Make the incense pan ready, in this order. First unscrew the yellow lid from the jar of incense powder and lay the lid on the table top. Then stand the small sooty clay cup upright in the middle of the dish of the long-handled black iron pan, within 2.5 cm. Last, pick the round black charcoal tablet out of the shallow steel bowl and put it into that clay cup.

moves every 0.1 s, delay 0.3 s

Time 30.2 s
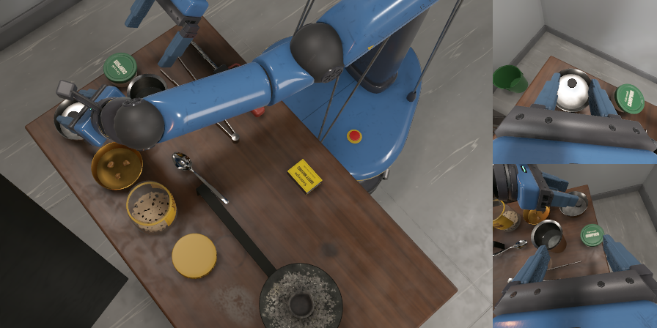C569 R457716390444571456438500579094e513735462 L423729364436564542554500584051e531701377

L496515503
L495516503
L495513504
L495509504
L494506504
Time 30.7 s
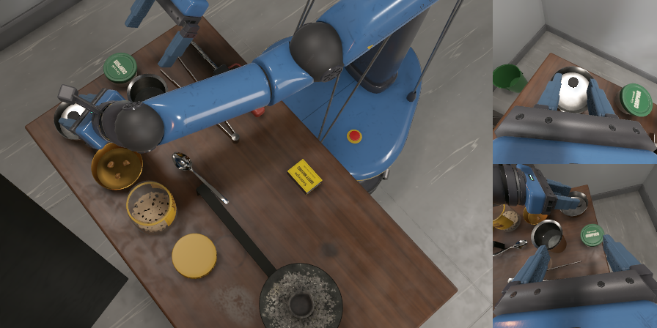C569 R456716390444571456438500579094e513735462 L421735365435564541554500584031e530700377

L494505503
L495505503
L496504503
L497502502
hold
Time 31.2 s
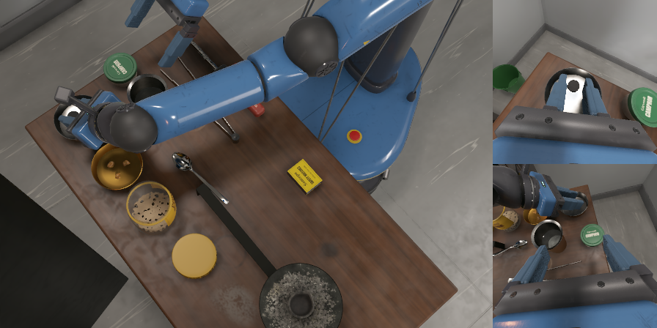C569 R456716390444571456438500579094e513735462 L418740367435564541554500584030e528697378

hold
hold
L501500500500500500487
hold
hold
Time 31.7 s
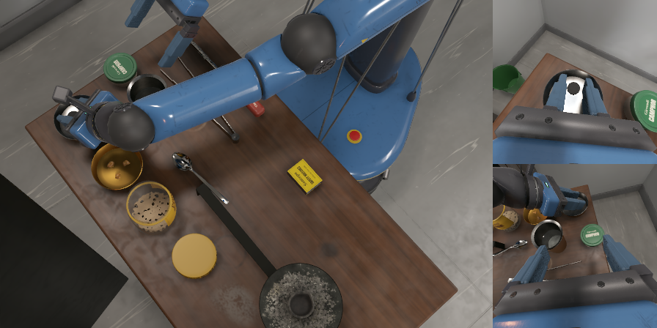C569 R456716390444571456438500579094e513735462 L417740368435564541554500584030e527696378

hold
hold
hold
L501493500500500500493
L503481498500500500504
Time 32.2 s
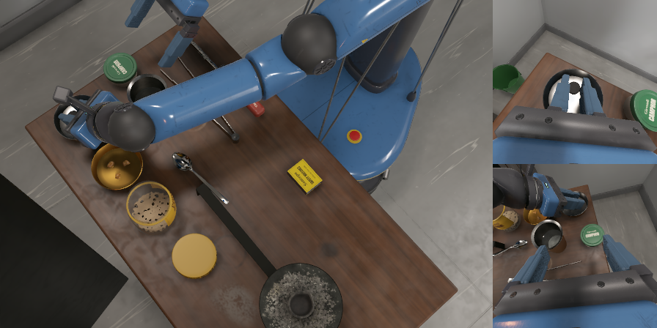C569 R456716390444571456438500579094e513735462 L417740368435564541554500584022e527696378

L509472494500498500500
L518467490500494500500
L526467486500490500500
L534470481500488500500
L540477478501486499500
